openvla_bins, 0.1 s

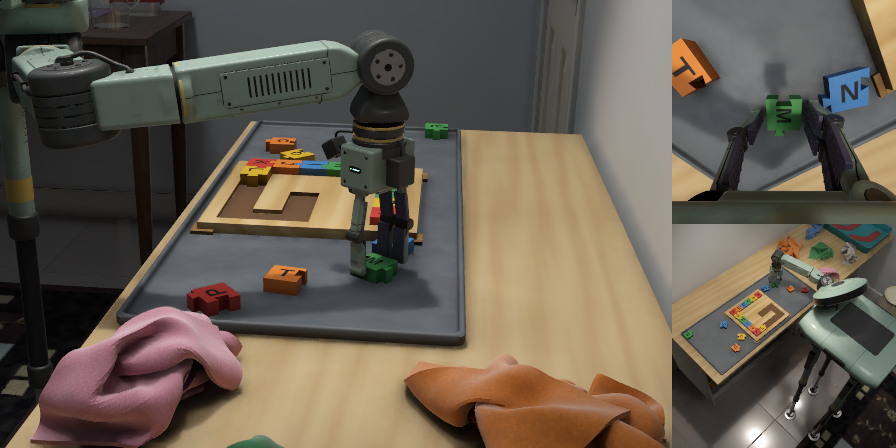R 50 37 1315, -1 94 34, 68 -25 69, 54. Base. Camera 517, 1 -94 -34

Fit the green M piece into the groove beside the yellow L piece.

128 128 128 128 128 128 71 128 128 128
